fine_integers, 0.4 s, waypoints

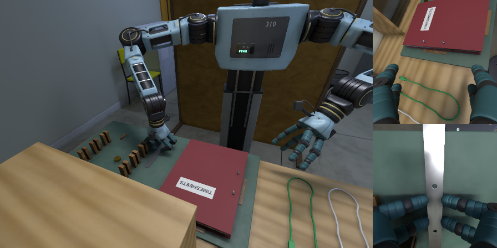R 375 -357 1, 0 0 -100, 21 98 0, 15, tips 19 -16 109, 19 16 109, -19 16 109, -19 -16 109. L 476 81 140, 33 -59 -73, -93 -5 -37, 112, tips 18 66 131, 19 -66 131, -19 -67 131, -19 66 131. Base. Camera 901 -129 519, -80 -17 -57, -18 98 -5
37511,-35691,104,3360,31223,-4,1543,1859,-1565,10860,1857,1598,10855,-1857,1612,10859,-1857,-1597,10860,47599,8070,13985,18784,-20404,10523,11170,1830,6648,13133,1857,-6602,13108,-1857,-6659,13089,-1857,6617,13100,0,0,0

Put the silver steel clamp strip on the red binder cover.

37465,-35720,-252,3362,31234,4,0,1859,-1250,10723,1857,1102,10619,-1857,1104,10624,-1857,-1176,10625,47652,8037,13967,18789,-20415,10520,11170,1833,6642,13137,1857,-6639,13094,-1857,-6653,13095,-1857,6637,13093,-2,1,-2
